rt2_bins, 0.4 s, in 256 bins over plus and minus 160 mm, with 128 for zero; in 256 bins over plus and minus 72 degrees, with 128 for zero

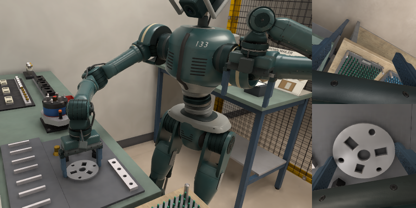R 543 -84 15, 0 0 -100, 96 -28 0, 103. L 253 290 302, 0 0 -100, 0 100 0, 110. Base. Camera 934 519 536, -72 -58 -38, -64 76 6

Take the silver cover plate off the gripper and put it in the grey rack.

0 128 128 126 128 128 128 39 128 128 128 128 128 128 0 128 128 128
